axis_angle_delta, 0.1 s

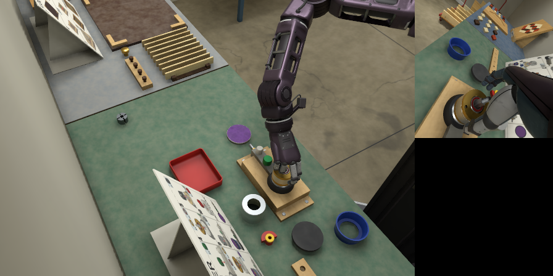R 447 -189 111, 0 0 -100, 19 98 0, 69, tips 13 -1 105, 20 80 105, 6 80 106, -8 34 55, -18 33 50. Base. Camera 873 152 861, -31 -54 -78, -87 50 0

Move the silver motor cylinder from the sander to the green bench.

position: 0.1 0.0 -1.8; gripper: 6.9; thumb: 0.0 0.0 0.0; index: 0.0 0.0 0.0; middle: 0.0 0.1 0.0; little: 0.0 0.0 0.0
base: 0.0 0.0 0.0
